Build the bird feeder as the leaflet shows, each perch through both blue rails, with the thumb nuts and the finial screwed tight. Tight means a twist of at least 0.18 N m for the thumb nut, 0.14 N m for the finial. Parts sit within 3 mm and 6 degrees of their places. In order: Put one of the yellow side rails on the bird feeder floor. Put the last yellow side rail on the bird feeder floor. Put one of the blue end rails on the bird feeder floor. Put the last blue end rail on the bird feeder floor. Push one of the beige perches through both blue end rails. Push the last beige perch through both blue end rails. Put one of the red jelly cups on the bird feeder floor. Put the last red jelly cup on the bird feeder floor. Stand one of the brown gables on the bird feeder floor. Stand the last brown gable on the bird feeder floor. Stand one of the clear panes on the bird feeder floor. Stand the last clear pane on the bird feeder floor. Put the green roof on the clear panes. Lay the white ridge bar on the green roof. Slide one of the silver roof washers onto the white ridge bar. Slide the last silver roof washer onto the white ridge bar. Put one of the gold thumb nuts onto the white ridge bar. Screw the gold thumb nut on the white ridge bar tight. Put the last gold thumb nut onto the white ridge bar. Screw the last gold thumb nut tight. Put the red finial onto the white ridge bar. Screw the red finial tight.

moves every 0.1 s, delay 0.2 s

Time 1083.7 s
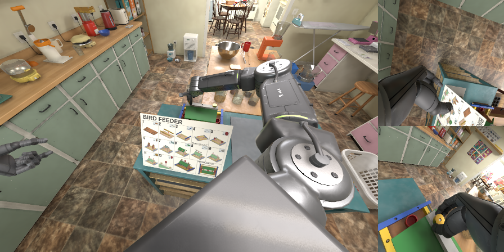C552 R501629397500600500483500598017t512523604i520552605m506555605r492536547l482535543e564554336 L394582292560540569532409525025t513487605i513434606m506463562r492466556l482467550e380536192 E465552

hold
R501498499501506500500
R501498499500512500500
R501498498500516500500
R501498498500516500500t505514496m499490496
R501498498500512500500
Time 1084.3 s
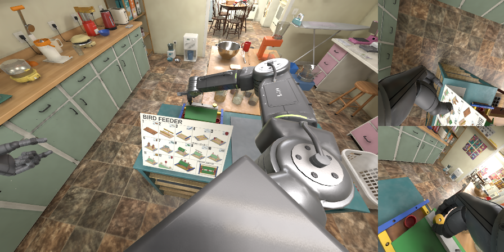C552 R501629397500600500491500600017t512523604i520552605m506555605r492536547l482535543e563554337 L394582292560540569532409525025t513487605i513434606m506463562r492466556l482467550e380536192 E465552

hold
hold
hold
hold
hold
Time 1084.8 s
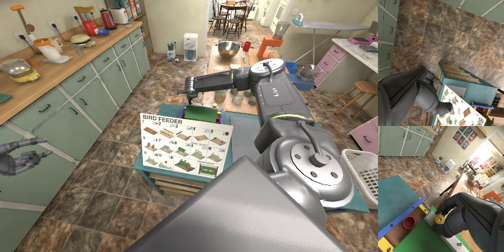C552 R501629397500600500507500600017t513523604i520552605m506555605r492536547l482535543e561554337 L394582292560540569532409525025t513487605i513434606m506463562r492466556l482467550e380536192 E465552

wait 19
R501499498501505500500t505516495m499489495
R501499498501510500500i499494498m499488495
R501499498500513500500
R501499499500513500500
R500499498500510500500
hold
